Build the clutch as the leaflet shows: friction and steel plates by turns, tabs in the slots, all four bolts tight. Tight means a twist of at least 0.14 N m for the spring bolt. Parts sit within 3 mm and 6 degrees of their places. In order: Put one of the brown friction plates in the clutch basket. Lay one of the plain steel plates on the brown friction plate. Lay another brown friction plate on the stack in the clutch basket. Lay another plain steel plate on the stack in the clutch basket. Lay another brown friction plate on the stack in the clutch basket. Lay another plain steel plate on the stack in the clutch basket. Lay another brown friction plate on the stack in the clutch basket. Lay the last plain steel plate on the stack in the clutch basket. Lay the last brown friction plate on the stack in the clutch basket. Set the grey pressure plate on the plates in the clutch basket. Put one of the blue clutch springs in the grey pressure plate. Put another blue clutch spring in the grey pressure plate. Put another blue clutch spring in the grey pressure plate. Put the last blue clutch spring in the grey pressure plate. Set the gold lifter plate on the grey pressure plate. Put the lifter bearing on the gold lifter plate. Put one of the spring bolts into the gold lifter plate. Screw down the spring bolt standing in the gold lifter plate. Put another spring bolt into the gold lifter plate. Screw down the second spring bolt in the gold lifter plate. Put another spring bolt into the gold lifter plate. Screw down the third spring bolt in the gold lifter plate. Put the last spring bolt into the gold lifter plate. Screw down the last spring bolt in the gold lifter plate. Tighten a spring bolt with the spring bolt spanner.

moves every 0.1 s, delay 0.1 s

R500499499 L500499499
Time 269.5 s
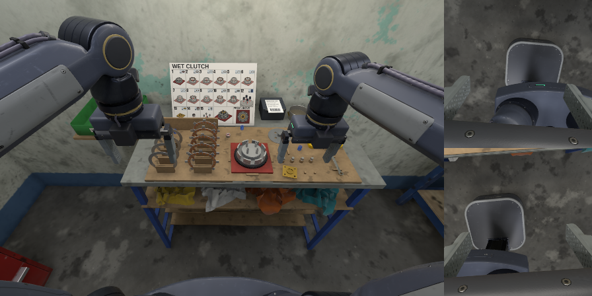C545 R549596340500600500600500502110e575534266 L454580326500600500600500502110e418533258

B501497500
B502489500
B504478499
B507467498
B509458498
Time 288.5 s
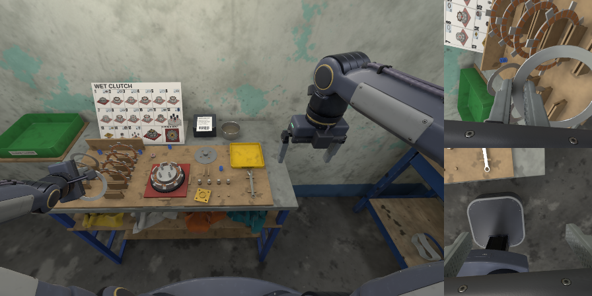C545 R549596340500600500600500502110e575534266 L381633358482564574522576439013e409537264

L519502502490499498500
L518502501490498498500e510497508
L521503502489498498500
L536505510484500497500
L550509519478502497500
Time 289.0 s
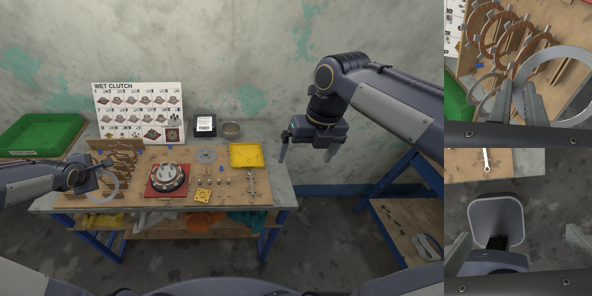C545 R549596340500600500600500502110e575534266 L390634358482577561527564428013e414535267

L558512527477505497500
L557513532480508497500
L554513536483511496500
L551514538486514497500
L547515538488514497500
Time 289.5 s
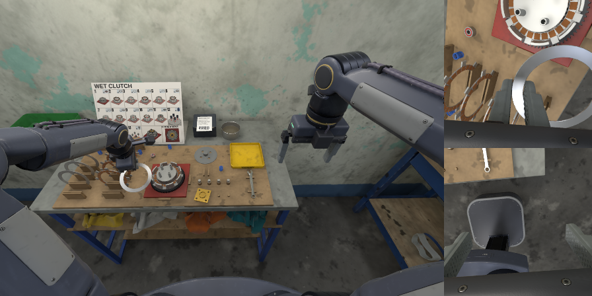C545 R549596340500600500600500502110e575534266 L419641373491596528521530407013e416542291

L544517536490513497500
L533521527493510498500
L521525517496507499500
L510525508498504499500
L503520503
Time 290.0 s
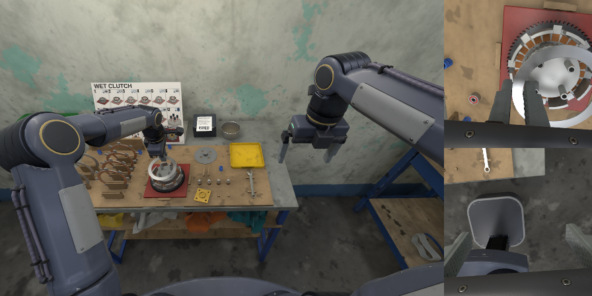C545 R549596340500600500600500502110e575534265 L437650388499599513503513401013e422556314

L500512500
hold
hold
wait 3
L499499499
hold
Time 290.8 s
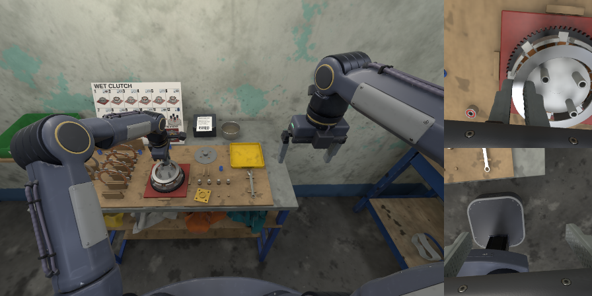C545 R549596340500600500600500502110e575534265 L439657390500599512501512401013e422559317

hold
hold
L500503499499500500500
L500507499
L499509499499500500500
L499507498499500500514
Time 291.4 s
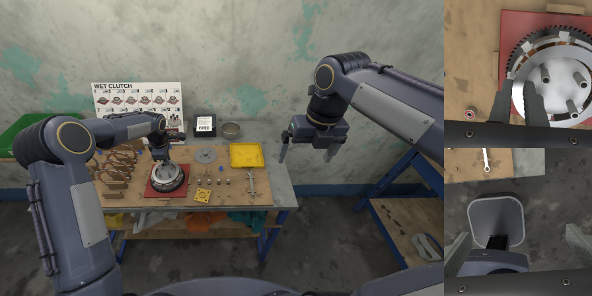C545 R549596340500600500600500502110e575534265 L439658390500599512501512401013e422560318

L500504498499500500507
hold
hold
hold
hold
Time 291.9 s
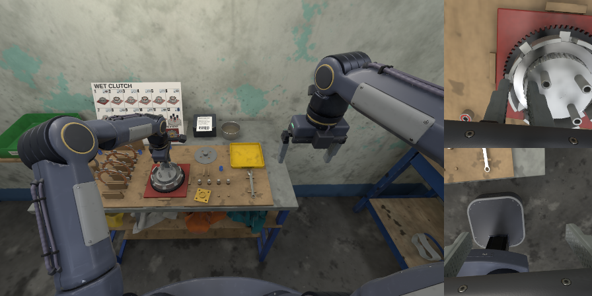C545 R549596340500600500600500502110e575534265 L439661390500599510501510401020e422562319

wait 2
L500484499501500500500
L499471498503500499500
L495468492510503498500
L491477484517506497500
L489485480522508495500
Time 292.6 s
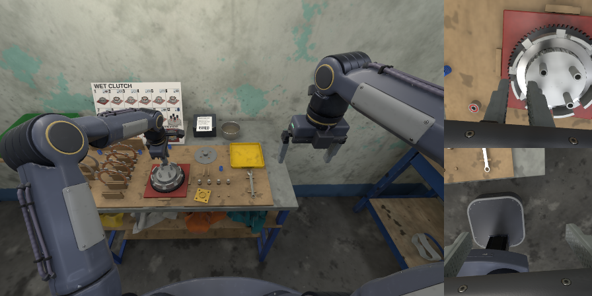C545 R549596339500600500600500502110e575534265 L438652389502599516500516401020e420556313

L490493479524509494500
L489497479525509495500
L490497478526509495519
L490496479526509495500
L486495478526508495500
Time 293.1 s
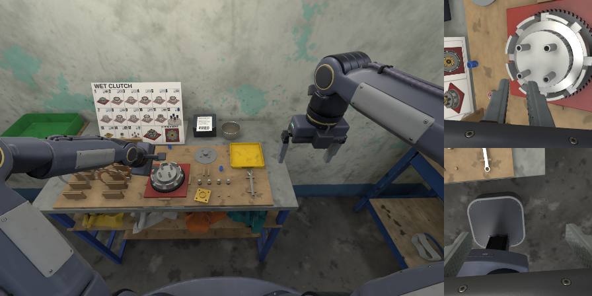C545 R549596340500600500600500502110e575534266 L433648380513585551489553416020e409546292

L481495479527506495500
L476494480528503495500e465518480
L470495482528500495500
L463495484527496496500
L454496486526491497500
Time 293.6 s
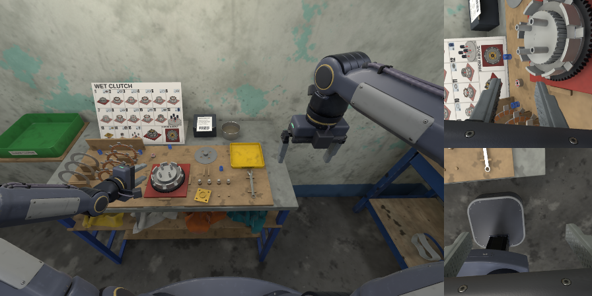C545 R549596340500600500600500502110e575534266 L423646369525551582488586450039e391552280

L449497489525488497500
L446498492522485497500
L448499495518485497500e474535494
L459499497513487498500
L474500498508491499500
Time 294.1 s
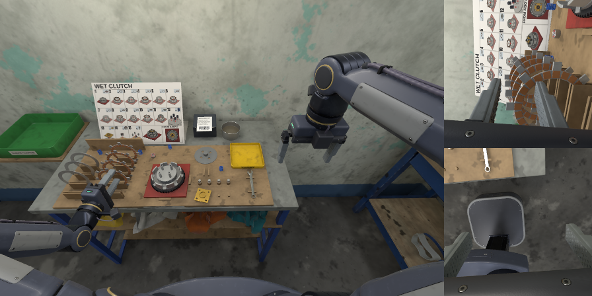C545 R549596340500600500600500502110e575534266 L396644363507508599499600493039e377569276

L487499499504495499500
hold
hold
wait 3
L502500499
hold
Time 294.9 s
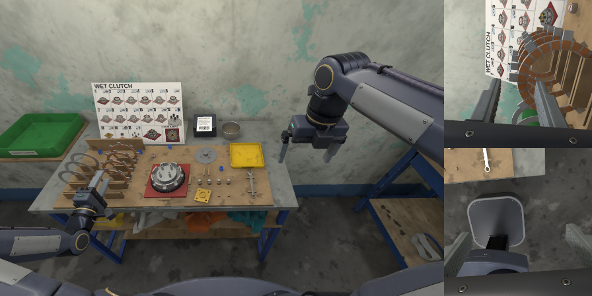C545 R549596340500600500600500502110e575534266 L389644363499500600500600500039e374573276

hold
hold
L501498509
L501498517
L501498517
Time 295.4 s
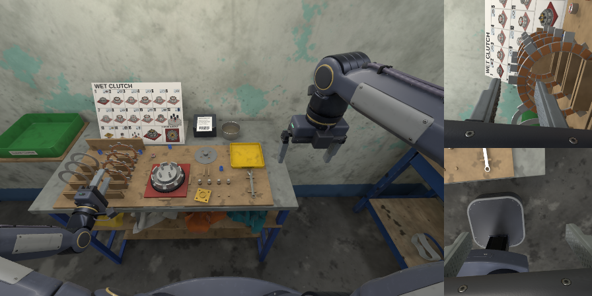C545 R549596340500600500600500502110e575534266 L389644366499500600500600500039e374573277

L500498512
L500499505
L501499501
hold
L501499499500500500474
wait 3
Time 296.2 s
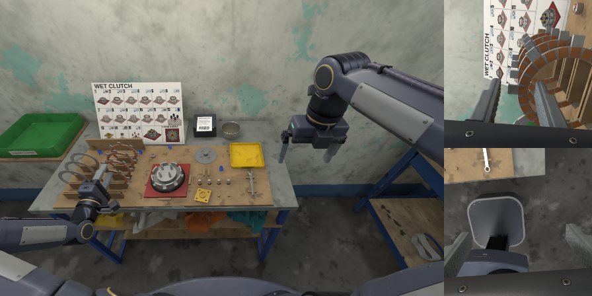C545 R549596340500600500600500502110e575534266 L389644370499500600500600500039e374574279

hold
hold
hold
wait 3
L501483499
L501467499
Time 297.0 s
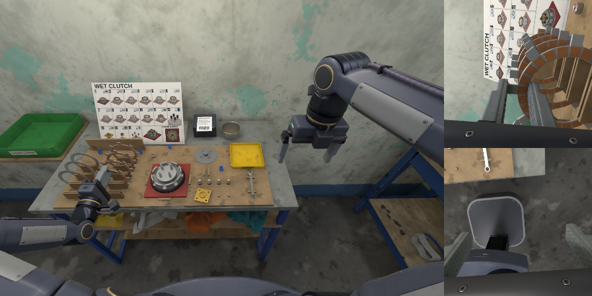C545 R549596340500600500600500502110e575534266 L389644370499500600500600500023e374574279

L503460501496501501500
L507464504491501501500
L511479509482502501500
L515497511474504502500
L517506512470504502500
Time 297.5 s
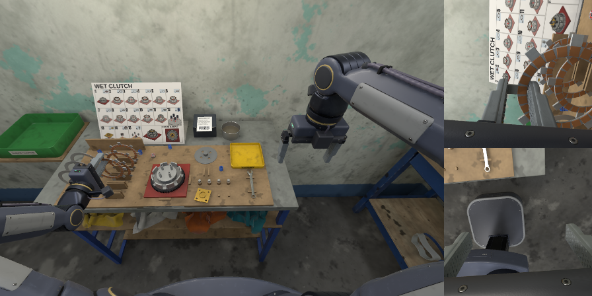C545 R549596340500600500600500502110e575534266 L392629372500514599500599486023e387554274

L518509511469504502500
L521511511470503501500
L522512511469502502500
L527513512469501502500e488515518
L532515512469499501500e495516535
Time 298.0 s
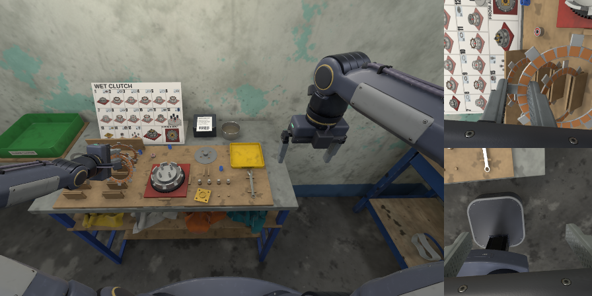C545 R549596340500600500600500502110e575534266 L402634379506563578494578437023e394548273

L543518514470499500500
L549520515470497501500
L553522515472496502500
L555522515474495502500
L546523512480496502500
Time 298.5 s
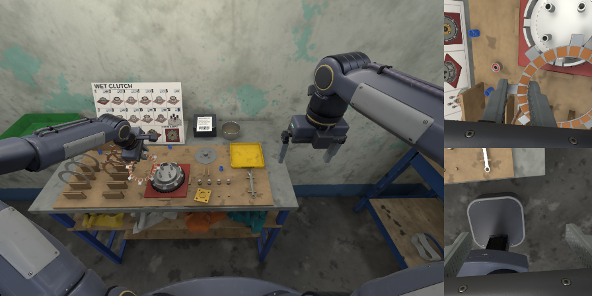C545 R549596340500600500600500502110e575534266 L424644388503594535497535406023e398558299

L533524508486497501500
L518523503492498500500
L508520501497499500500
L501511500
hold
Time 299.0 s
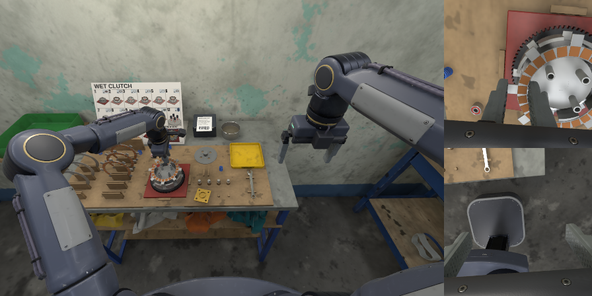C545 R549596339500600500600500502110e575534265 L439656392500599512501512401023e408570318

hold
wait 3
L499499498
hold
hold
hold
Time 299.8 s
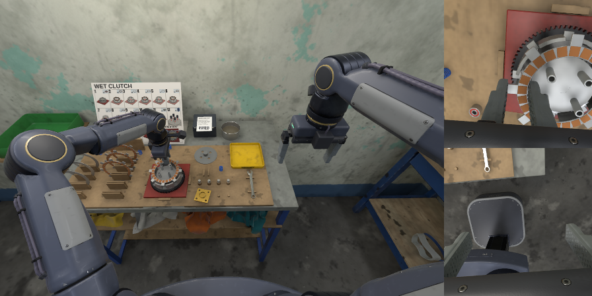C545 R549596340500600500600500502110e575534265 L439657392500599513501513401023e408570318

L500503499499500500500
L500507499
L500509499499499500500
L500508499499499500514
L500505499500500500507
L500501499500500500500
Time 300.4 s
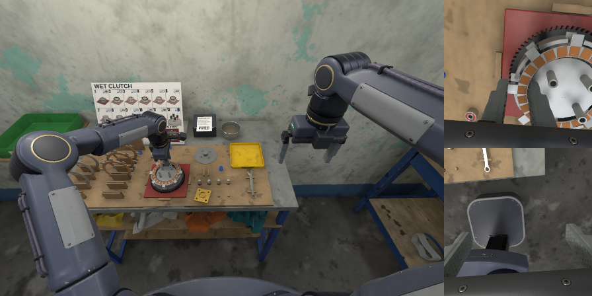C545 R549596340500600500600500502110e575534265 L439660392500599511502511401023e408572319

hold
hold
hold
hold
hold
L500485499
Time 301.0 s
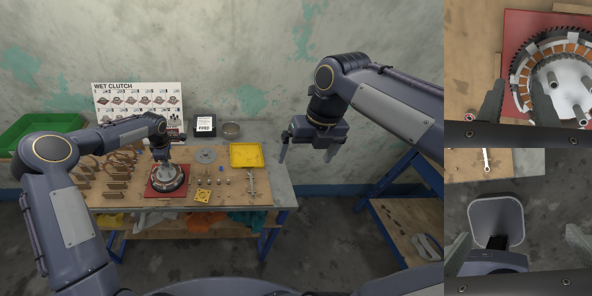C545 R549596340500600500600500502110e575534265 L439661392500599511502511401030e408572320

L498470497501501500500e497489490
L491463489507502500500e487477475
L481468479513503499500
L470475470519505499500
L463484464523506499503
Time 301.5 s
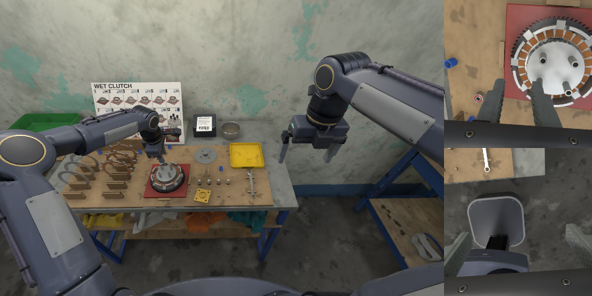C545 R549596339500600500600500502110e575533265 L436650389500599517500517401030e403563309

L456490464527506498500
L454493468527505498500
L449495472528503499496
L448496477527502499500
L446498483527500498500
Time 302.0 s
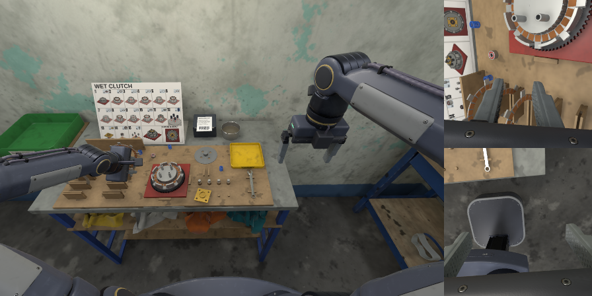C545 R549596340500600500600500502110e575534266 L412643371506579562493562422033e397547276

L441500487527499498506e480513484
L440501491527498499500e470525490
L438503493527496499500
L439503495526495498500
L438504495526495498500
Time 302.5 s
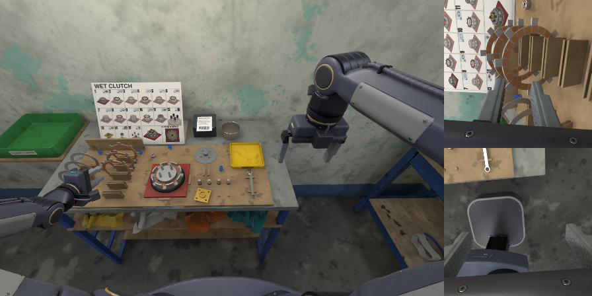C545 R549596340500600500600500502110e575534266 L385643365506546588495589454029e385555267

L444503495524496498500
L450504494521496499500e470549491
L464502496516497499500
L476501497511498499500
L489499498505499500500
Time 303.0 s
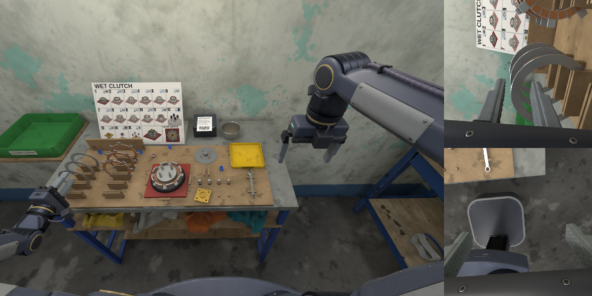C545 R549596340500600500600500502110e575534266 L356646363500507600500600493029e369578263

hold
hold
hold
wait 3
L502498499
hold
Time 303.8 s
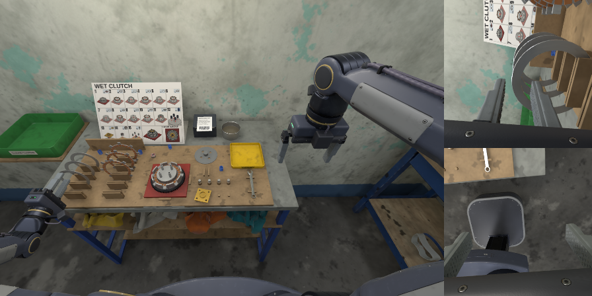C545 R549596340500600500600500502110e575534266 L352646363499500600500600500029e368581263

hold
hold
L501499508
L501499516
L501498518
L500498512
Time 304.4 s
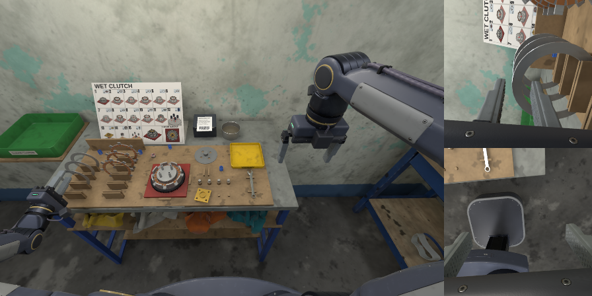C545 R549596340500600500600500502110e575534266 L352646366499500600500600500029e368582265

L501498506
L501499501
hold
L501499498500500500478
hold
hold
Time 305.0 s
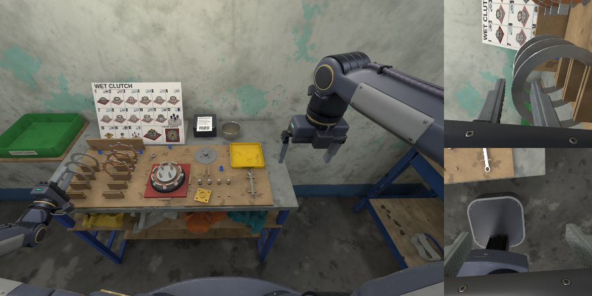C545 R549596340500600500600500502110e575534266 L352646370499500600500600500029e368582267

hold
hold
hold
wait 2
L501484499
L502469499
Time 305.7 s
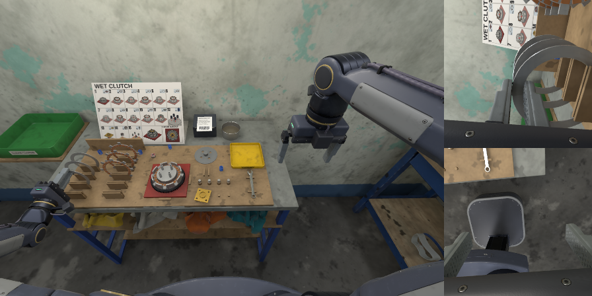C545 R549596340500600500600500502110e575534266 L352646369499500600500600500013e368582267

L507461500496499500500
L515466500490498498500
L527479501483496497500
L536495501477494496500
L539504500473493496500
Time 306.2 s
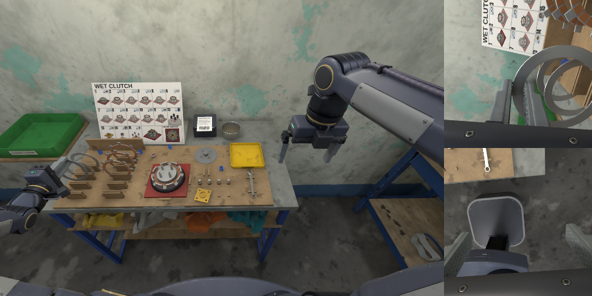C545 R549596340500600500600500502110e575534266 L359631370495518598504598482013e379562266

L540505499472493495500
L540505498472493495500
L540505498472494495500
L543506499471495495500
L547507500471495496500
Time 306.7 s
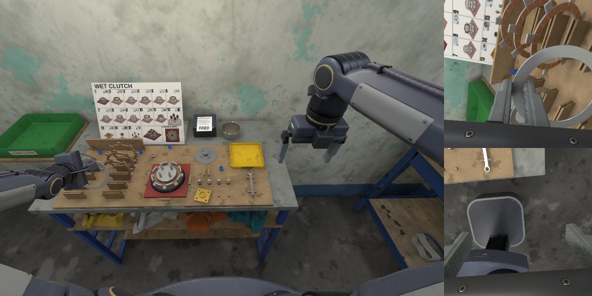C545 R549596340500600500600500502110e575534266 L380635370488564576517577438013e397545268

L551508504472497496500
L555508509473500497500
L559511514475503497500
L559512518478505498500
L557513521482507498500
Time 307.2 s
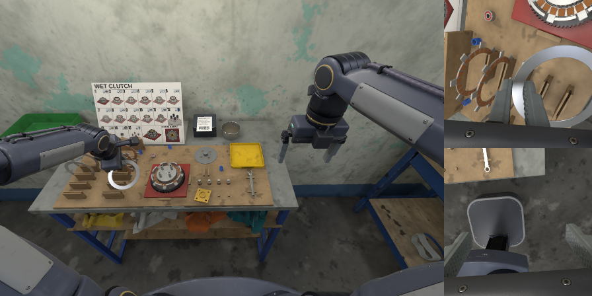C545 R549596340500600500600500502110e575534266 L408640375491592538520539410013e402546283

L556513524484510498500
L553515526487511498500
L547516524490510498500
L536520519494508499500
L523523512496506499500
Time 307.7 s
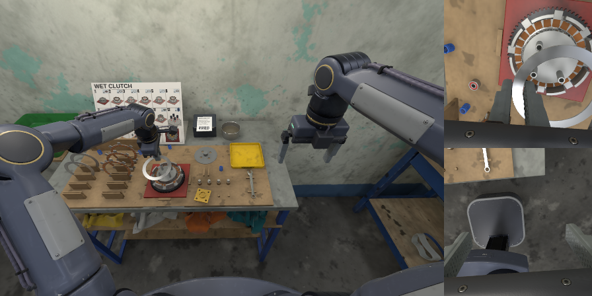C545 R549596340500600500600500502110e575534265 L433647387498599516507516402013e408559309

L511523505
L504519501
L501511499
hold
hold
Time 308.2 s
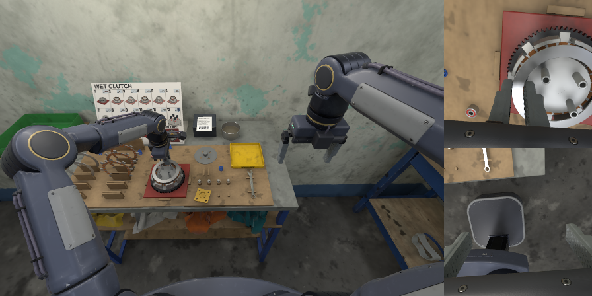C545 R549596340500600500600500502110e575534265 L439657390500599513502513401013e411566317

hold
hold
L499499499
L498499499
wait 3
L500503499499500500500
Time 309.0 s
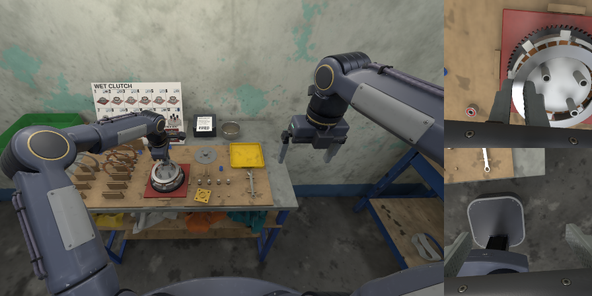C545 R549596340500600500600500502110e575534265 L439657390500599513502513401013e410566317

L500507498
L500509498498500500500
L500507499499500500514
L501503499499500500507
hold
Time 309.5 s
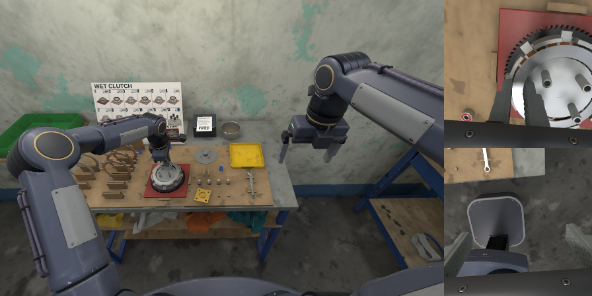C545 R549596340500600500600500502110e575534265 L439661390500599511502511401013e411568319

L500499499
hold
hold
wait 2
L500485499501500500500
L499469498502501500500
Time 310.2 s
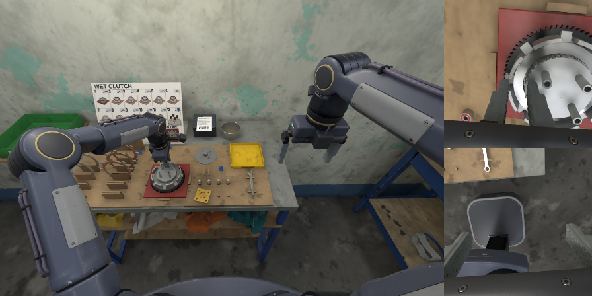C545 R549596340500600500600500502110e575534265 L439661390500600510502510401020e411569319

L495458497508505499500
L489458495514508497500
L484459494520511495500
L482462493523512495519
L482466493524512495500
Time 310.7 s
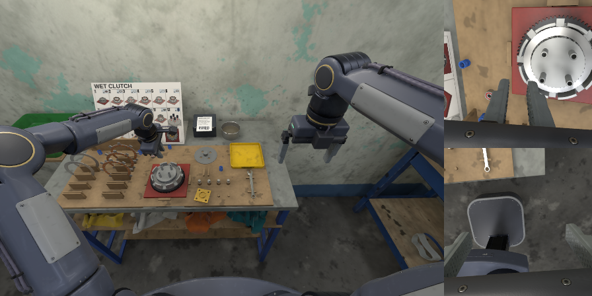C545 R549596340500600500600500502110e575534265 L435642389506596528492528404020e405557304

L481469493525511495500
L477475492526509496500
L474482490527506496500
L471490490528503496500
L468497490527500496500
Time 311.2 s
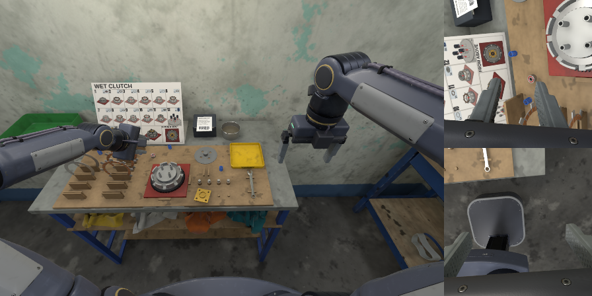C545 R549596340500600500600500502110e575534266 L425629386519576562481565426039e394550279

L464506489527496496500
L463512488527493496500
L462520487526490495500
L461526487526488495500
L463528487523487495500
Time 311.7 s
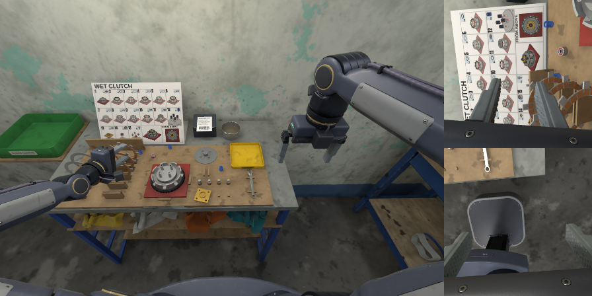C545 R549596340500600500600500502110e575534266 L405632380517533593490594468039e376566265

L467527488520488495500
L475520490515491496500
L484513493510494498500
L493506496505496499500
hold
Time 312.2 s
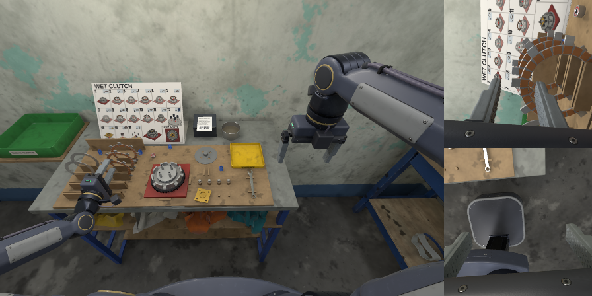C545 R549596340500600500600500502110e575534266 L390644374500502600500600498039e364593261

L501499499
hold
L500499501
L501499509e499506505
L501499516e499508510
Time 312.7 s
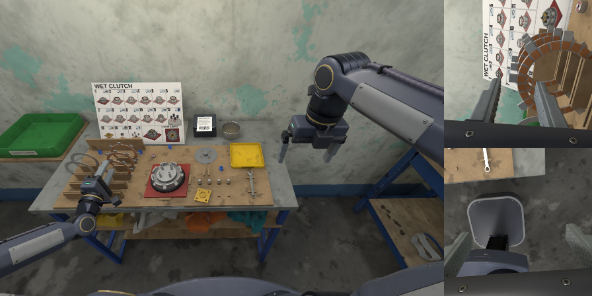C545 R549596340500600500600500502110e575534266 L389644375498500600500600500039e363595261

L501499516e500505512
L500498512
hold
L501498501
L501499499
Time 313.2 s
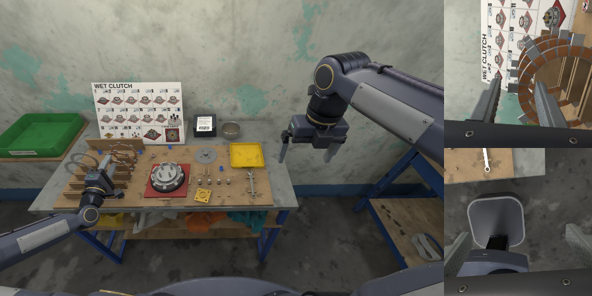C545 R549596340500600500600500502110e575534266 L389644381498500600501600500039e363597265

L501499499500500500474
hold
hold
hold
hold
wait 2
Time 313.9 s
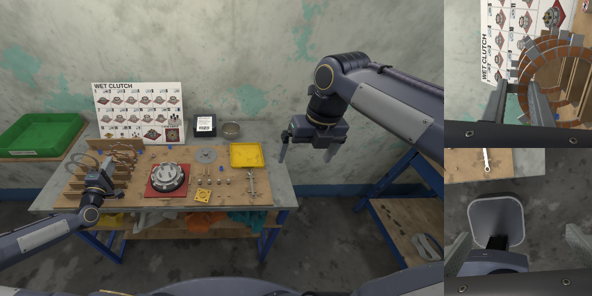C545 R549596340500600500600500502110e575534266 L389644381498500600501600500024e363597266

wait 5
L501499499
hold
hold
L501484499
L501469499
L502459499499501501500
L503461498496503501500e513458490
L506472497488507503500e517454487
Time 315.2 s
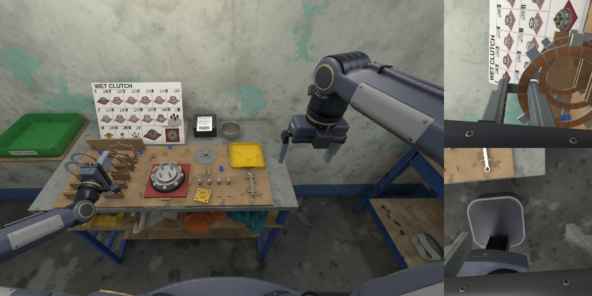C545 R549596340500600500600500502110e575534266 L389634381499501600500600499023e366587264

L509489496480510504500e517460486
L510499495476512504500
L511505495474511504500
L514508496473509504500
L520510499472507504500
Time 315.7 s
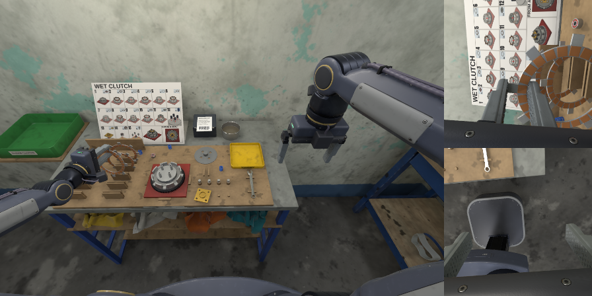C545 R549596340500600500600500502110e575534266 L393629380514534593492594467023e372571258

L526512501472505503500
L531514504472502503500
L537517506472499503500
L541517509472496504500
L544519512473493504500e529497562
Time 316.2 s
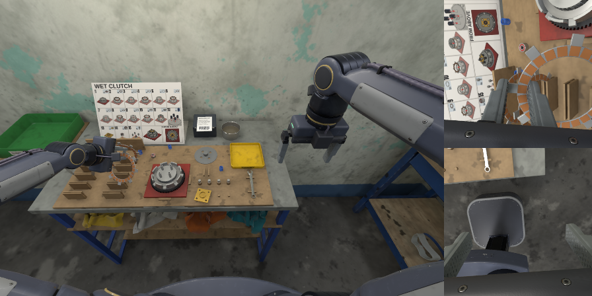C545 R549596340500600500600500502110e575534266 L407636382517575564484566427023e380562273

L548521514474490505500e530509568
L549522515475489505500
L549521515477489504500
L541522512481491503500
L530522508487494503500
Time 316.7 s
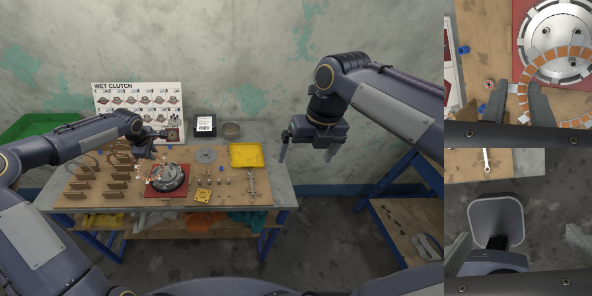C545 R549596340500600500600500502110e575534266 L428646389505596529494529404023e397566307

L517521504493497502500
L508518501
L501510499
L500503498500500499500
hold
